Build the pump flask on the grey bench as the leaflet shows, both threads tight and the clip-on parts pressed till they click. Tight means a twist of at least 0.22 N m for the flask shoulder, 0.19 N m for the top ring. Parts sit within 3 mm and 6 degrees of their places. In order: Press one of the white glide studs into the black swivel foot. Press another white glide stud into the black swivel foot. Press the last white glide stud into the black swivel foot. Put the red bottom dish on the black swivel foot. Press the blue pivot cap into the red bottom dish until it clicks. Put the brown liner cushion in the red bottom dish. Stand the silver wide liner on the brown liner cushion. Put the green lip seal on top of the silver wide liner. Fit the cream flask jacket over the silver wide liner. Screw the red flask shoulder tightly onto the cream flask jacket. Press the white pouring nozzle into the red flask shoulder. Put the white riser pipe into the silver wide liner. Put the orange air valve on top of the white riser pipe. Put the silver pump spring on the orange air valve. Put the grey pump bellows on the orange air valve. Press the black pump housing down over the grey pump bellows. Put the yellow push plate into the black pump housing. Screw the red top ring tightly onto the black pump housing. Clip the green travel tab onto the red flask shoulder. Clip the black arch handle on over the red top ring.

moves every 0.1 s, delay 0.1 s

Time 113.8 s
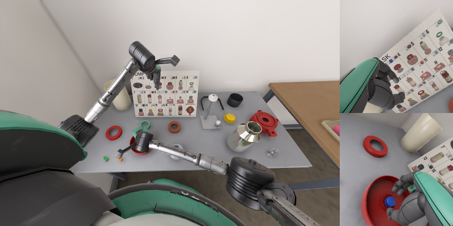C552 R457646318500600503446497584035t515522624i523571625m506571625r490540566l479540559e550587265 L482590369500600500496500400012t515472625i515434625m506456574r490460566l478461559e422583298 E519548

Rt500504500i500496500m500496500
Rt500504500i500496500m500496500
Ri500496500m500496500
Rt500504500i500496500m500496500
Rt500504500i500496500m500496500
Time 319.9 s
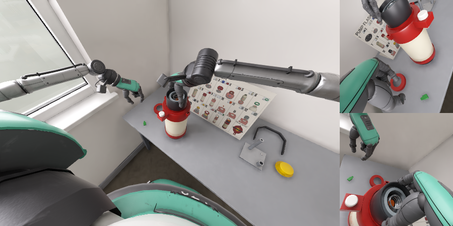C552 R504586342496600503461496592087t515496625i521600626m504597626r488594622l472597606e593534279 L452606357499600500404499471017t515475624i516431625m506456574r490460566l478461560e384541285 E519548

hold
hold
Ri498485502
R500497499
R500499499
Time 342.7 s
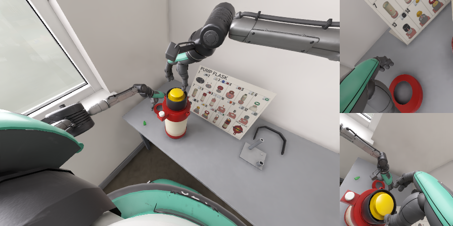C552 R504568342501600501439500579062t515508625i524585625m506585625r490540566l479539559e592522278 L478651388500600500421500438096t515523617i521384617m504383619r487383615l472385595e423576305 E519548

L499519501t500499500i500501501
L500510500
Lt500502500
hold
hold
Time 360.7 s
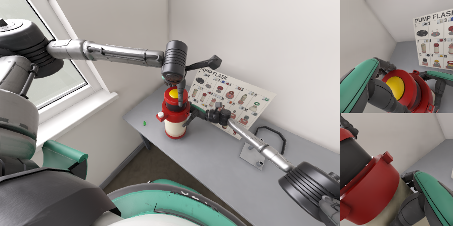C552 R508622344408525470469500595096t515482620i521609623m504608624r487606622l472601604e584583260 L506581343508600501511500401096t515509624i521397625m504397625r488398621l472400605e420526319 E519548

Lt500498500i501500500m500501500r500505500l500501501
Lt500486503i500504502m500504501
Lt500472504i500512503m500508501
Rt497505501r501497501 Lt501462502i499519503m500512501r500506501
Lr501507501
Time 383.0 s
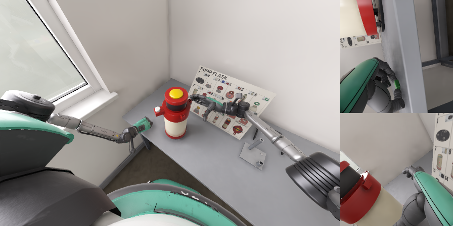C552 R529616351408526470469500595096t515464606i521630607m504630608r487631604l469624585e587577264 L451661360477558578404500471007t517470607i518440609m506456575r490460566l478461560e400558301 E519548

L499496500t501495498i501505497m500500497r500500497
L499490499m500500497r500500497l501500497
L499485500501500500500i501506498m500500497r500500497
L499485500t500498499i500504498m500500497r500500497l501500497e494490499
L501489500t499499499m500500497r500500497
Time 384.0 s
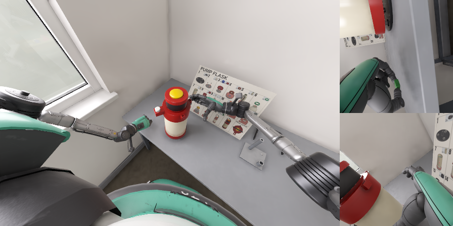C552 R529616351408526470469500595096t515464606i521630607m504630608r487631604l469624585e587577264 L451655359477557578404500471006t517469606i518440608m506456567r490459560l479460554e398554299 E519548

R501500500500500499500 L500499499
R504498499501500496500 L499497495498501501500
R509496497503500492500 L498493489496502502500
R517492495506500485500 L496486478492505503500e479484482
R523490493507500478500 L495479467488507504500
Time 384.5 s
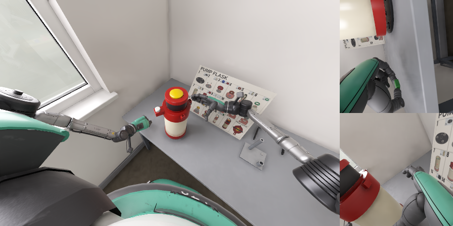C552 R532615350410533471469500595096t515464606i521630607m504630608r487631604l469624585e590576263 L451654356477560577404497473006t517469606i518440608m506456567r490459560l479460554e396553298 E519548

R527486492508500474500 L494474459485509504500m500500501
R526488490508500474500 L495472457484509505500t500498499i501505498m501500500
R523489492508500477500 L495474462485508505500m500500499r499499499l500499499
R518492494507500481500e522475491 L498476469487507504500t500497498i501506497m500499498r499499498
R516493495505499483500 L499478474488507503500m500500497r500499498l500499498
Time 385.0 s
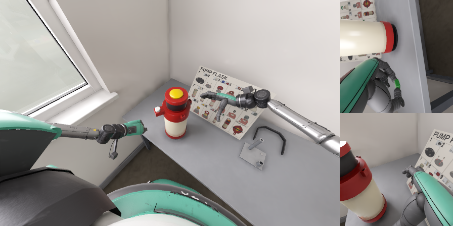C552 R546612347434572479469500595096t515464606i521630607m504630608r487631604l469624585e609562255 L449641335482577561402485490006t517468606i519440608m506456566r490459559l479459553e381539280 E519548

R515494495505499484500 L500478477488507503500t500496498i501507496m500500497r500499498
R515493495505500485500 L501477480489506502500m500499498r500499498
R514494495505500486500 L503477481489506503500l500500499
R514493495504500485500 L503477482489506503500
R516493494505500482500 L504471481488507504500
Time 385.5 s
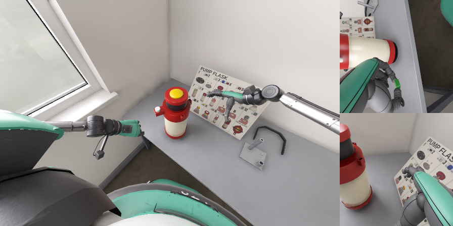C552 R553610345452587485469499595096t515464606i521630607m504630608r487631604l469624585e614555252 L450631326484585550402481502006t518468606i518440608m507455563r490458557l478459551e378533271 E519548

R519492493506500479500 L506463481486508504500
R521492492507500476500 L509456481483509505500
R523492491508500475500 L511451483482510505500
R521493492507500478500 L512448485482510505500
R515495494505499483500e504489495 L512447486482510506500
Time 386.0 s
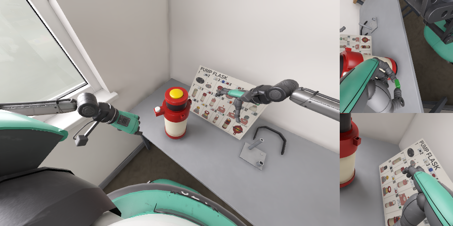C552 R566606341491600498469499595096t515464606i521630607m504630608r487631604l469624585e619544246 L455608315484595527405478523006t518468606i518440608m507455563r490458557l478459551e377527267 E519548

R508497497502499490500 L512447487482510506500
R504498500501500496500 L512447487481510506500
R501500500500500499500 L513448488481509506500
L514448488481509506500
R500500500 L516448492481510507500
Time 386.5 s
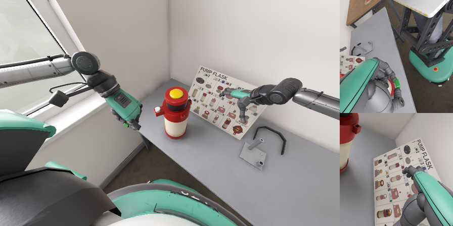C552 R568606340500600500469500595096t515464606i521630607m504630608r487631604l469624585e620543246 L462582308479598500413481545006t517468606i518440608m507455563r490458557l478459551e381531280 E519548

L520450499479511507500e534508558
L527455510477512508500
L534464522476513508500
L537475531477512508500
L535487536480511507500
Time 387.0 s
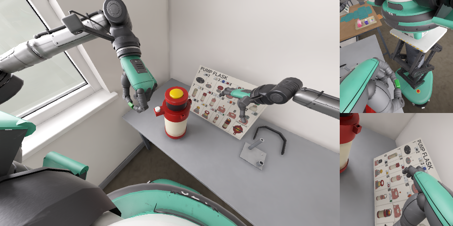C552 R568606340500600500469500595096t515464606i521630607m504630608r487631604l469624585e620543246 L475562312466589470426495567006t517468606i518440608m507455563r490458557l478459551e403535309 E519548

L528495532485508506500
L519500522491505504500
L510501512496503503500
L504501505
Lt499498498i500505498r500499499
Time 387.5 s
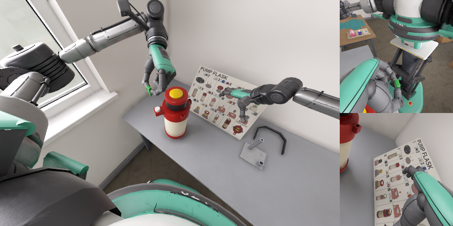C552 R568606340500600500469500595096t515464606i521630607m504630608r487631604l469624585e620543246 L483560322459582459433503574006t517468606i518440608m507455563r490458557l478459551e420538319 E519548

Lt499500499i500504499m500501501r500500501l501500501
Lm500501502r500501502l501500502
Lm500501503r500501503l501501502 B500500499
Ll500501502 B502502491
B504507475
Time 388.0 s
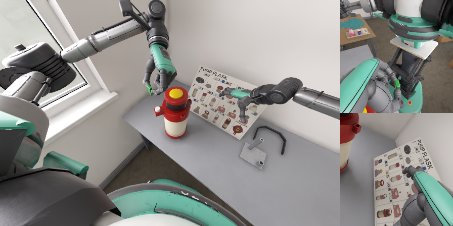C552 R568606341500600500469500595096t515464606i521630607m504630608r487631604l469624585e620543246 L483560322458582460433502574006t517469606i518440608m507456566r490458559l479460553e420537319 E519548

B507512457
B509515443
B511517434
B512518429
B512518430
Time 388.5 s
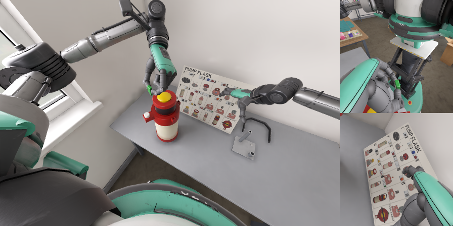C552 R568606340500600500469500595096t515464606i521630607m504630608r487631604l469624585e620543246 L483560322458582460433502574006t517469606i518440608m507456566r490458560l478460554e421537319 E519548

B510516437
Lm500500501r500500501 B508513450
B505509467
hold
hold
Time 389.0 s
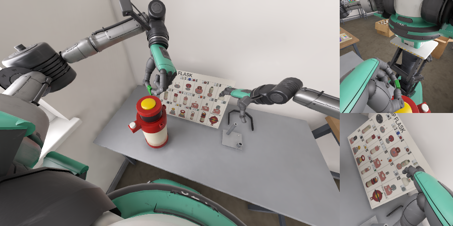C552 R568606340500600500469500595096t515464606i521630607m504630608r487631604l469624585e620543246 L483560322458581460433502574006t517469606i518440608m507456567r490458560l478460554e420537318 E519548

hold
hold
hold
L500499501
L501495503
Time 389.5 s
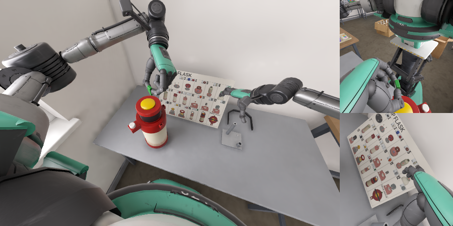C552 R568606340500600500469500595096t515464606i521630607m504630608r487631604l469624585e620543246 L483560322458582460433502574006t517469606i518440608m507456567r490458560l478460554e421537319 E519548

L503490508
L506485518e514480506
L510484529e522463508
L513493538500500500500e529459507
L514510540499500500500t500498499i501504497e537470507
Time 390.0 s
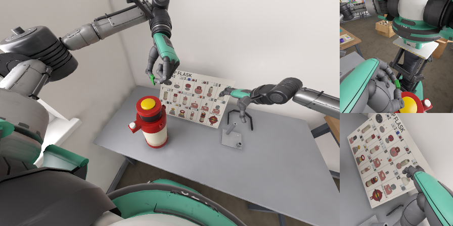C552 R568606340500600500469500595096t515464606i521630607m504630608r487631604l469624585e620543246 L487555333459582460432502574006t517469606i518440608m507456567r490458560l478460554e429526322 E519548

L510530530i501505497r500500499e528489504
L506546517t500497499m500500499r500500498l500499499e517508503
L502554506t500497498i501506497m500500497r500499497l500499498e508520503
L500555502501500499500t500496498i501507497e504522502
L500551499m500499498r500499498l500499498e502519501
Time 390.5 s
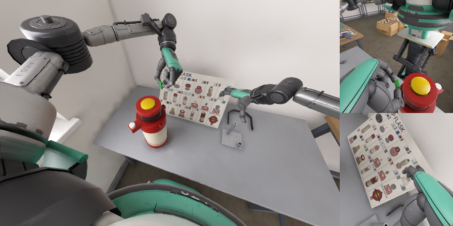C552 R568606340500600500469500595096t515464606i521630607m504630608r487631604l469624585e620543246 L489576342459581459432503574006t517469607i518440608m507456565r490458558l478459552e438529324 E519548

L501545499m500499498
L501533499
L500520500
L500509500r499500499
Lt500499498i501505497
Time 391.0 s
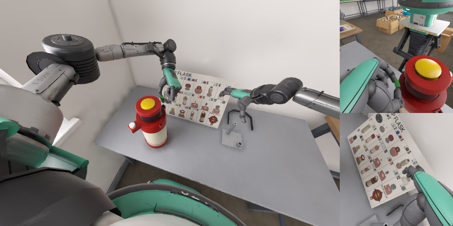C552 R568606340500600500469500595096t515464606i521630607m504630608r487631604l469624585e620543246 L489591342459582460432502574006t517468607i518440608m507455563r490457556l478458551e439535324 E519548

Lt500499499i501504498m500501502r500501501l501501501
Lm500501503r500501503l501501502
Lm500501503l501501503
Lm500500503r500500502
hold
L500502498499499502500
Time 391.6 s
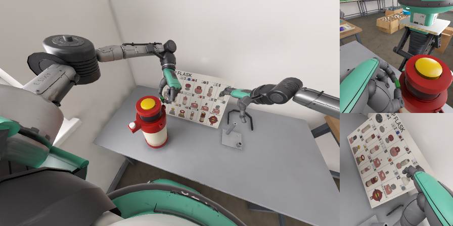C552 R568606340500600500469500595096t515464606i521630607m504630608r487631604l469624585e620543246 L489591342459582460432502574006t517469607i518440608m507456567r490458559l479459554e439535324 E519548

L501504497498499504500
L501507497
L501507498
hold
hold
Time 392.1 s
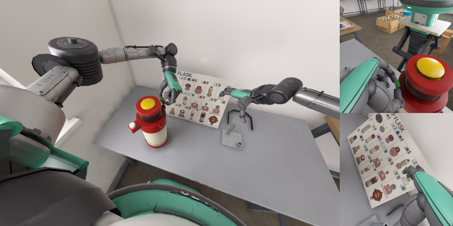C552 R568606340500600500469500595096t515464606i521630607m504630608r487631604l469624585e620543246 L490593341456579458432501573006t517469607i518440608m507456567r490458560l479459554e441537324 E519548

hold
L500503500500499500500
L500505500
L500507500
L500506500
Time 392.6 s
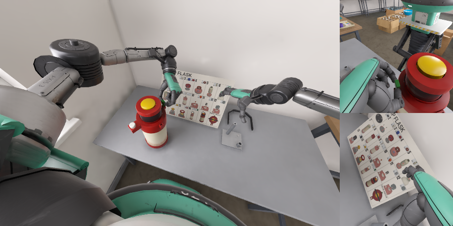C552 R568606340500600500469500595096t515464606i521630607m504630608r487631604l469624585e620543246 L490595341457579457431501572006t517469607i518440608m507456567r490458560l479459554e441538324 E519548

L500504499
hold
hold
L500500500
hold
hold
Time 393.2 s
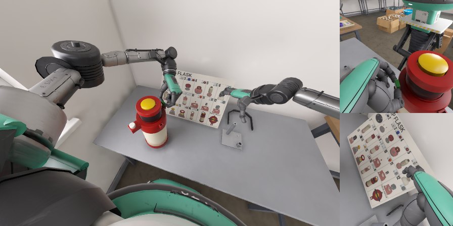C552 R568606340500600500469500595096t515464606i521630607m504630608r487631604l469624585e620543246 L490596341457580457431501572006t517469607i518440608m507456567r490458560l479459554e441538324 E519548

hold
L500502499
L500504499
L500505500
L500505500
Lt499499499
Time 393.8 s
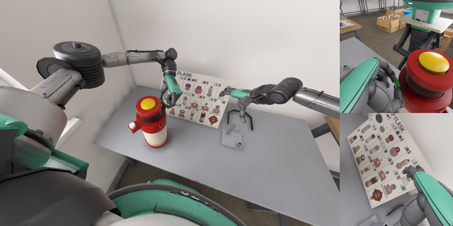C552 R568606340500600500469500595096t515464606i521630607m504630608r487631604l469624585e620543246 L490597341457580457431501572006t517469607i518440608m507456567r490458560l479459554e442539324 E519548

Lt499498499i501505498
Lm500500499r500500499l500500499
Lt499497498i501506497m500500498r500500498
Lm500500497l500499498
L499501499t499496498i501507497m500500497r500499498l500499498
L499499499m500499498r500499498
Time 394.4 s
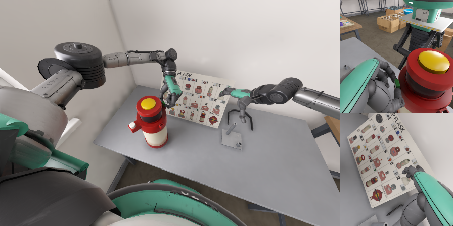C552 R568606340500600500469500595096t515464606i521630607m504630608r487631604l469624585e620543246 L490598341457580458431501572006t518468606i519440608m507456564r490458558l478458552e442539324 E519548

L499497499
L500496500m500499499
L500495500t499498498i500505497
Lt499499499i500504498m500501501r500500501l501500501
Lt500499499i501505498m500501502r500501502l501501501
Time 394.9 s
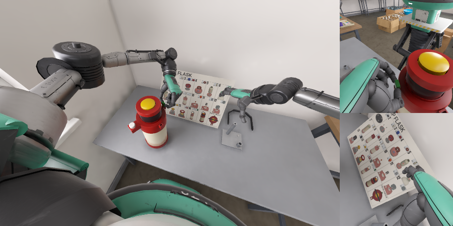C552 R568606340500600500469500595096t515464606i521630607m504630608r487631604l469624585e620543246 L490597340457579457431501572006t517468607i518440608m507455563r490457556l478458551e441539324 E519548

Li501506497m500501502
Li501504498m500500502l500501501
Lt500499499m500500502r500500501l500500501
L500498500l500500502
L500495500m500500501r500500501
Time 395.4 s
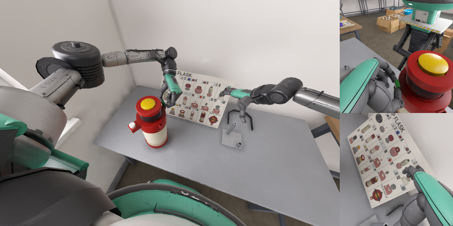C552 R568606340500600500469500595096t515464606i521630607m504630608r487631604l469624585e620543246 L490596341457579457431501572006t517469607i518440608m507456567r490458559l478459554e441539324 E519548

L500493499
L500493499e498493500
hold
L500498500
hold
